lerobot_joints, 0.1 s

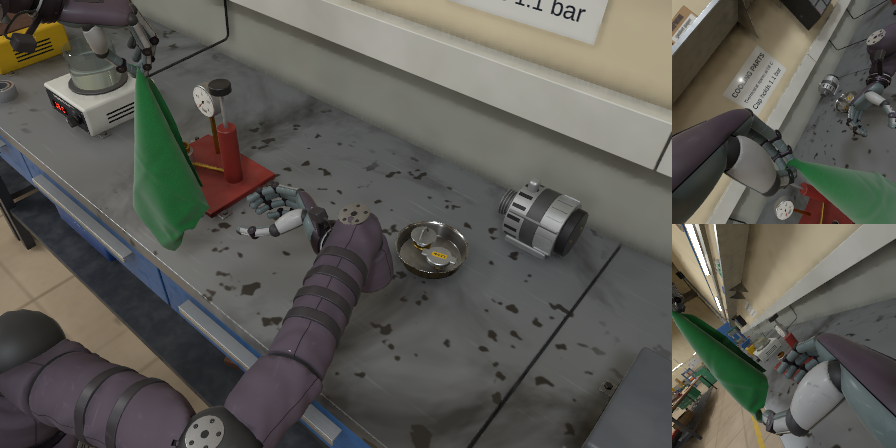R joints -49 -66 -70 103 -2 65 -3, 336 -494 195, 22 95 -24, 98 -20 7, 56, tips 15 7 140, 21 77 141, 4 78 140, -12 78 136, -28 81 120. L joints -66 31 1 72 -17 41 -8, 433 -336 429, 32 -18 -93, -25 93 -27, 0, tips 14 -34 140, 21 -45 142, 4 -45 141, -13 -43 136, -27 -44 121. Torso joints 531. Camera -406 -609 856, 73 -4 -68, -5 -100 0
{"right_j1.pos": -48.5, "right_j2.pos": -66.2, "right_j3.pos": -70.4, "right_j4.pos": 103.1, "right_j5.pos": -2.2, "right_j6.pos": 64.8, "right_j7.pos": -2.8, "right_grip.pos": 49, "right_thumb_x.pos": 14.9, "right_thumb_y.pos": 6.9, "right_thumb_z.pos": 139.9, "right_index_x.pos": 21.5, "right_index_y.pos": 77.1, "right_index_z.pos": 140.8, "right_middle_x.pos": 4.2, "right_middle_y.pos": 77.8, "right_middle_z.pos": 140.5, "right_ring_x.pos": -12.0, "right_ring_y.pos": 78.4, "right_ring_z.pos": 135.6, "right_little_x.pos": -27.7, "right_little_y.pos": 80.9, "right_little_z.pos": 120.3, "left_j1.pos": -65.5, "left_j2.pos": 31.3, "left_j3.pos": 0.9, "left_j4.pos": 72.4, "left_j5.pos": -16.9, "left_j6.pos": 40.8, "left_j7.pos": -7.7, "left_grip.pos": 0, "left_thumb_x.pos": 14.1, "left_thumb_y.pos": -34.2, "left_thumb_z.pos": 140.2, "left_index_x.pos": 21.4, "left_index_y.pos": -44.9, "left_index_z.pos": 141.6, "left_middle_x.pos": 3.6, "left_middle_y.pos": -44.6, "left_middle_z.pos": 141.4, "left_ring_x.pos": -12.6, "left_ring_y.pos": -42.6, "left_ring_z.pos": 136.1, "left_little_x.pos": -27.3, "left_little_y.pos": -44.5, "left_little_z.pos": 120.7, "t1.pos": 530.8}

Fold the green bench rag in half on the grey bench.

{"right_j1.pos": -48.5, "right_j2.pos": -66.2, "right_j3.pos": -70.4, "right_j4.pos": 103.1, "right_j5.pos": -2.2, "right_j6.pos": 64.8, "right_j7.pos": -2.9, "right_grip.pos": 48, "right_thumb_x.pos": 14.9, "right_thumb_y.pos": 6.8, "right_thumb_z.pos": 139.8, "right_index_x.pos": 21.4, "right_index_y.pos": 77.2, "right_index_z.pos": 140.8, "right_middle_x.pos": 4.2, "right_middle_y.pos": 77.9, "right_middle_z.pos": 140.5, "right_ring_x.pos": -12.0, "right_ring_y.pos": 78.5, "right_ring_z.pos": 135.6, "right_little_x.pos": -27.7, "right_little_y.pos": 80.9, "right_little_z.pos": 120.3, "left_j1.pos": -65.5, "left_j2.pos": 31.3, "left_j3.pos": 0.9, "left_j4.pos": 72.4, "left_j5.pos": -16.9, "left_j6.pos": 40.8, "left_j7.pos": -7.7, "left_grip.pos": 0, "left_thumb_x.pos": 16.3, "left_thumb_y.pos": -48.0, "left_thumb_z.pos": 135.9, "left_index_x.pos": 19.7, "left_index_y.pos": -36.0, "left_index_z.pos": 137.3, "left_middle_x.pos": 4.1, "left_middle_y.pos": -40.2, "left_middle_z.pos": 138.9, "left_ring_x.pos": -12.6, "left_ring_y.pos": -42.6, "left_ring_z.pos": 136.1, "left_little_x.pos": -27.3, "left_little_y.pos": -45.3, "left_little_z.pos": 120.7, "t1.pos": 530.8}
